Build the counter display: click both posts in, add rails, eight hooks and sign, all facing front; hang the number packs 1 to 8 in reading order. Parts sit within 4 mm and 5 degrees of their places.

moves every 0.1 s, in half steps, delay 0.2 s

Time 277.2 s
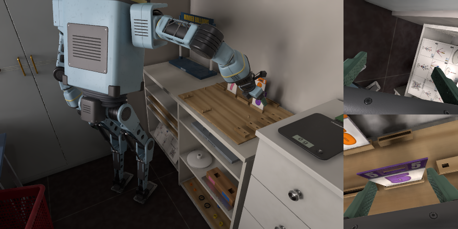C534 R609654500557576531546502411085e530563450 L371757601546580539572441537110e333637574

R500500500500500500460
R500500500500500500490
R500498500500500500490
R500492500500500500490
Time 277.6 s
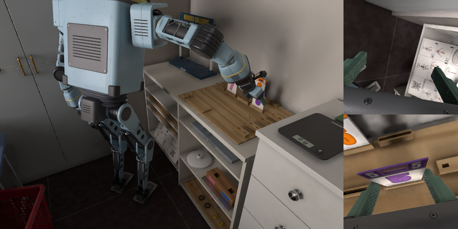C534 R609654501557576531546502411074e530563450 L370757601546580539572441537110e333637574

R500486500
R500482500
R500478500
R500474500
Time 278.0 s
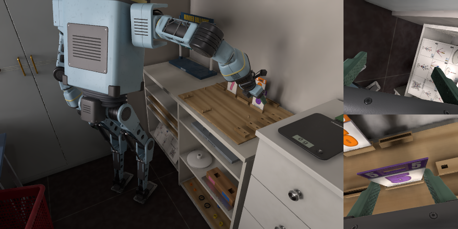C534 R609651501557576531546502411074e529560449 L371757601546580539572441537110e333637574

R500476500
R500486500
hold
hold
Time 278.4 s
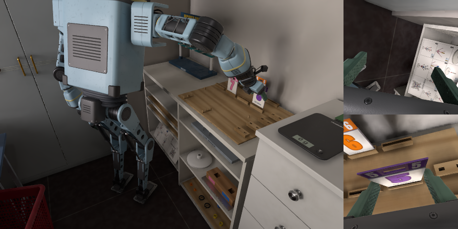C534 R609646500557576531546501411074e529556449 L370757601546580539572441537110e333637574

hold
R491498510499500502500
R482496522497498503500
R472496534496498507500
R463496546496498509500
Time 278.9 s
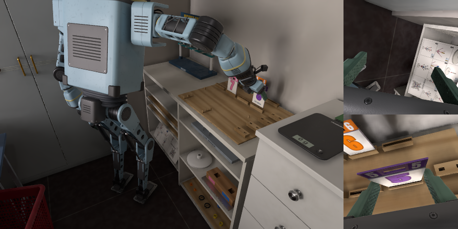C534 R608646502556577530546502411074e529556449 L371757601546580539572441537110e333637574

R453494560493498511500
R446492571493496513500
R442492580493496513500e521510516
R440492586493498511500
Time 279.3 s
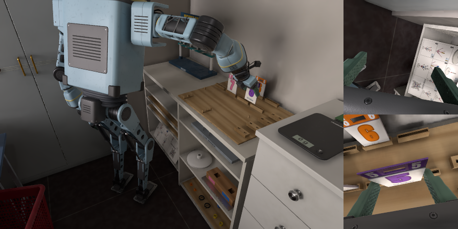C534 R599644513550582528548501412074e531556451 L371757601546580539572441537110e333637574

R439492590493498511500
R441494590493498511500
R445494591496498507500
R449494594498498506500
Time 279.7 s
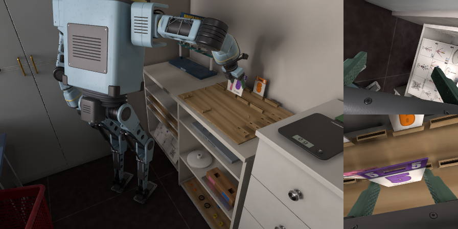C534 R586643532542587524549500413074e539559458 L371757601546580539572441537110e332637574

R449494594498498506500
R450494596497498503500
R454494597
R454496597499500502500
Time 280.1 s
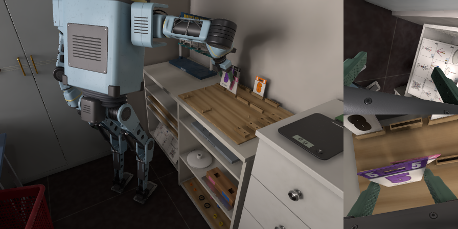C534 R574642553538590523551501414074e551562473 L370757601546580539572441537110e332637574

R452496597
R450494595e535510604
R450494595500498500500e527506608
R450494595e520504613
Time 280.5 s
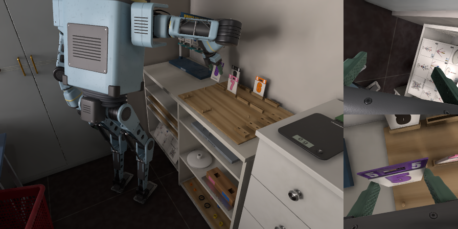C534 R565641571537590522551500414074e558565489 L371757601546580539572441537110e332637574

R449494594499498502500
R447490594
R445490593
R443492591
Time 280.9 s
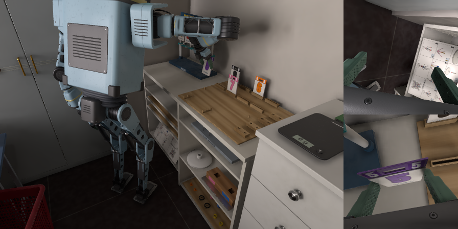C534 R554639592536591522552500414074e563567513 L370757601546580538572441537110e332637574

R445490591e479500604
R445490591499498502500e471496602
R445490591e466498599
R443490591e461502595
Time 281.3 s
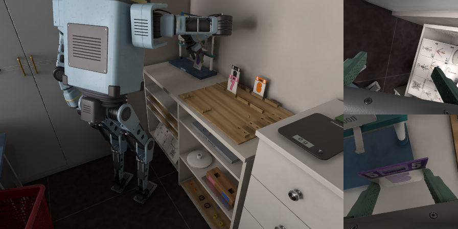C534 R540637615536591522552500414074e558568543 L370757601546580539572441537110e333637574

R445488591e453502591
R445486591e447500585
R445488591e441502582
R445488591e436502578
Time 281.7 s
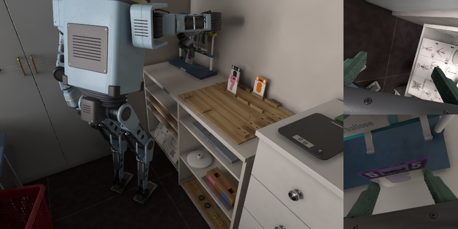C534 R528634636535591521552500415074e548568563 L370757601546580539572441537110e333637574

R446488589e431502575
R449486586e426500570
R453488577e429500558
R459490568
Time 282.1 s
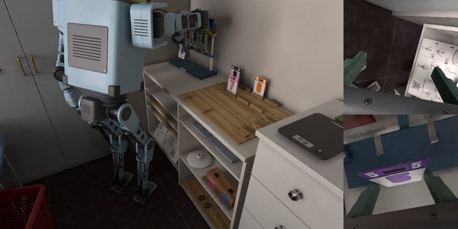C534 R517632653534592521552500415074e537568577 L371757601546580539572441537110e333637574

R469492554
R477494541
R482494530
R486496521
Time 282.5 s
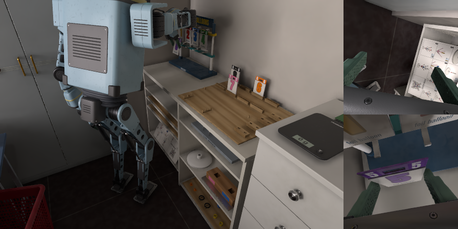C534 R508630669534592521552500415074e519569589 L370757601546580539572441537110e333637574

R493498513
hold
hold
hold
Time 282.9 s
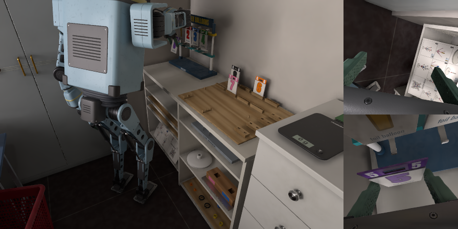C534 R505629673534592522553500415074e515569591 L370757601546580539572441537110e333637574

hold
R502512501
R505528503
R505542503
R505546503
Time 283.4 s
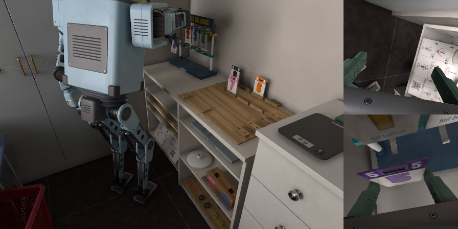C534 R506630673534591522552501415074e515570591 L371757601546580539572441537110e333637574

R507538506501502498500
R509526506
R513514507
R514508508
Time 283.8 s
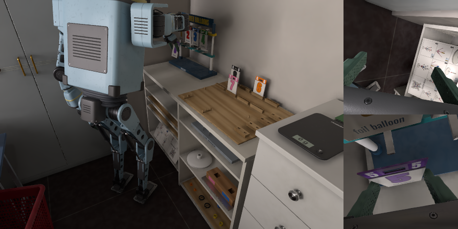C534 R507640675535591521552500414074e512576592 L371757601546580539572441537110e333637574

R514502510
R514500510
R514500510
R516502510
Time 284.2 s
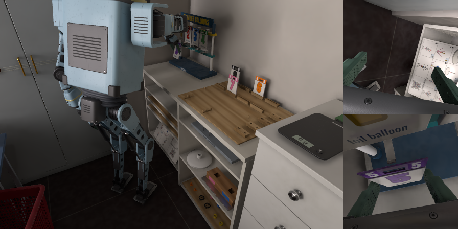C534 R510642677535591521552500414074e510576592 L371757601546580539572441537110e333637574

R516500508
R514502508
R511506507
R507512506
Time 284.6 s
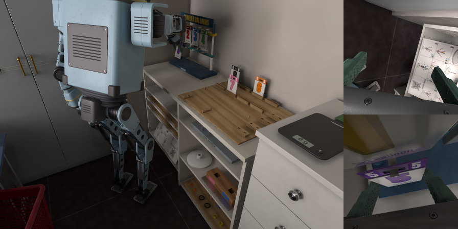C534 R513642678535591521552500414074e509577593 L370757601546580539572441537110e333637574

R505508503
hold
hold
hold
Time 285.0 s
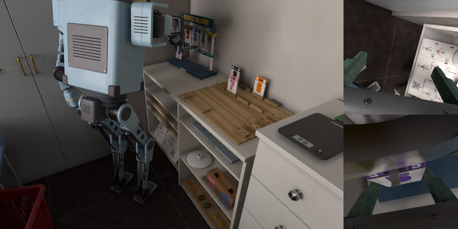C534 R515644680535591521552500414074e506578593 L370757601546580539572441537110e333637574

R500500500500500500514
R500500500500500500511
hold
hold
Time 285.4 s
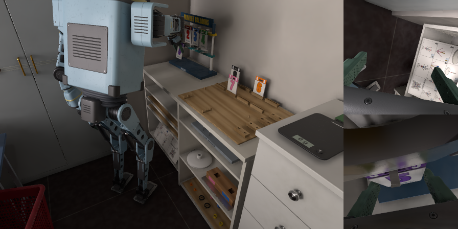C534 R515644680535591521552500414083e507578593 L371757601546580539572441537110e333637574

hold
hold
R498494499
R493482496
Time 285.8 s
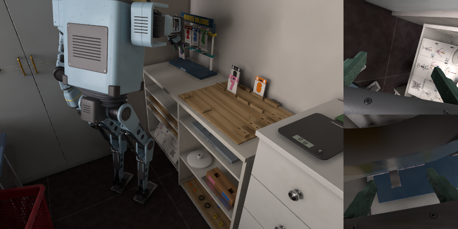C534 R515644680535591521552500414085e507578593 L371757601546580539572441537110e333637574

R489470493e519476497
R488466491
R489472485
R501484473
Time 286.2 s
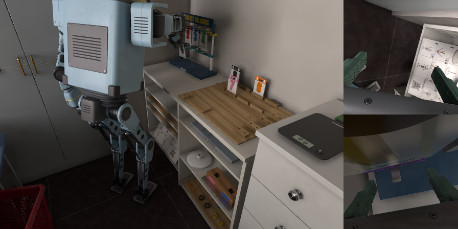C534 R514640679535591522552500414085e509575593 L371757601546580539572441537110e333637574

R513494458
R523500444502502499500
R529504429503502497500
R534506416e581490445
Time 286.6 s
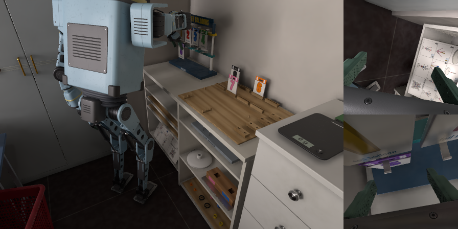C534 R515636671536591522552500414085e522572587 L370757601546580539572441537110e333637574

R538508409501502498500e578488438
R542508403501502496500e576492431
R546510404501502496500e569496425
R551508406501502496500e564496422
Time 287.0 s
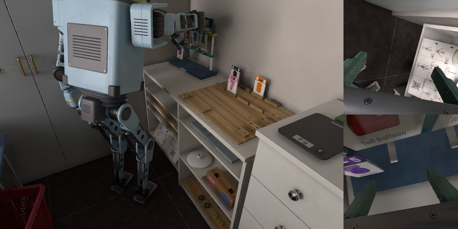C534 R522637652538589523550501414085e540570573 L371757601546580539572441537110e333637574

R555504407e559494418
R557506407501502496500e554494413
R562500413e546492411
R567500416501500496500e538492409
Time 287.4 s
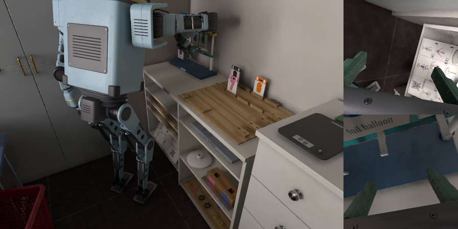C534 R532638634541588524550500413085e550569560 L370757601546580539572441537110e333637574

R569500417501500496500e534492403
R571498417501502496500e528490400
R571498417502502494500
R571494419502502494500
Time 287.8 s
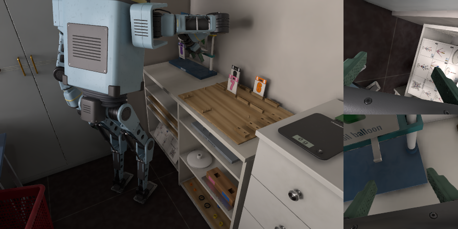C534 R546638615544586526549501413085e560567538 L371757601546580539572441537110e333637574

R569496417502502494500
R567500416503500495500
R566500414503500495500
R566502414502502494500
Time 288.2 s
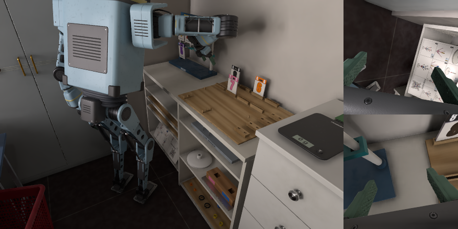C534 R562637597548584526548500412085e563566515 L371757601546580539572441537110e333637574

R565502416501502496500
R567504416503502497500
R568504414503502495500
R566506414
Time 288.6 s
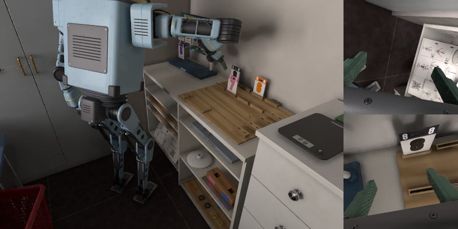C534 R576637578551582528548500412085e559565492 L370757601546580539572441537110e333637574

R565506416501500496500e463492426
R565506416503500497500e462496432
R565508416503500497500e463496443
R567508416503502497500e468492455
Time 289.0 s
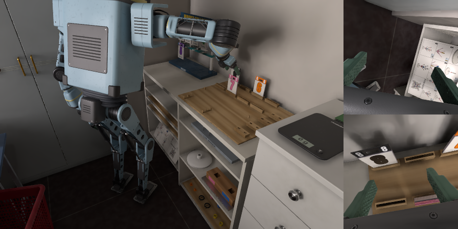C534 R591639559553579529547500412085e552563474 L371757601546580539572441537110e332637574

R563514424501502496500e477492469
R561514433501500496500e483496479
R553518448
R545518464501500498500
